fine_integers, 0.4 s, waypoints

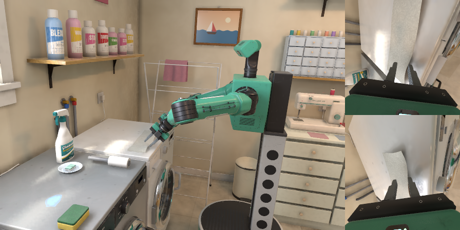R 607 32 35, 67 4 -74, -74 -4 -67, 30. L 595 243 36, 67 4 -74, -74 -4 -67, 30. Camera 148 1584 603, 22 -94 -27, -97 -24 4
60665,3209,3488,-18342,17381,-6689,3038,59461,24302,3561,-18343,17345,-6607,3029

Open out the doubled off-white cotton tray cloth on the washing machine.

60926,985,8502,-18787,17607,-6308,3258,58717,23489,7622,-19094,16884,-6402,3029
